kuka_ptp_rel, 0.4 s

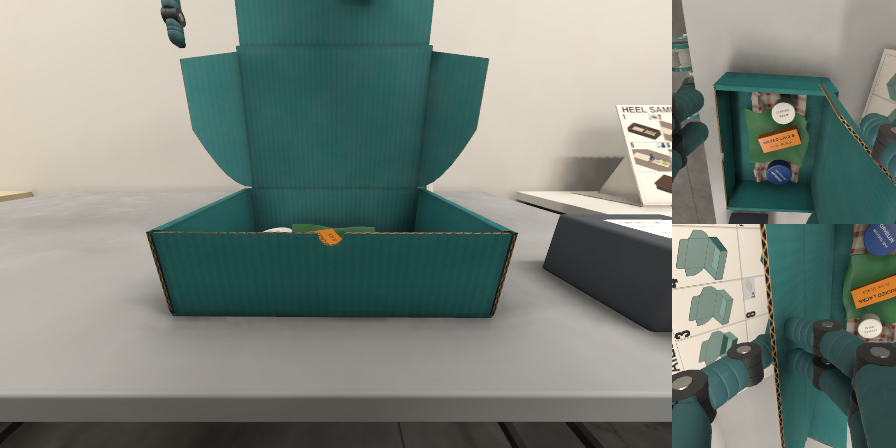R joints 144 44 -74 71 101 -103 -119, 565 -36 354, 28 -1 -96, -96 1 -28, 2, tips 0 -11 146, 12 8 147, -12 8 147. L joints 147 74 -92 99 -59 99 56, 471 199 286, 0 0 -100, 100 0 0, 100, tips 0 59 146, 12 -58 147, -12 -58 146. Torso joints 384. Base. Head 0 19. Camera 189 0 151, 95 0 -33, 0 -100 0

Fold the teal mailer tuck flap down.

R: PTP_REL {A1 0.03, A2 1.27, A3 0.15, A4 3.54, A5 -0.72, A6 0.96, A7 2.07}
R: GRIP(0.0)
R: SET_thumb({thumb_x 0.0, thumb_y 24.6, thumb_z -13.0})
R: SET_index({index_x 0.0, index_y -19.9, index_z -8.8})
R: SET_middle({middle_x 0.0, middle_y -13.7, middle_z -9.0})
L: PTP_REL {A1 0.03, A2 0.03, A3 0.01, A4 0.06, A5 0.01, A6 0.01, A7 0.04}
L: GRIP(100.2)
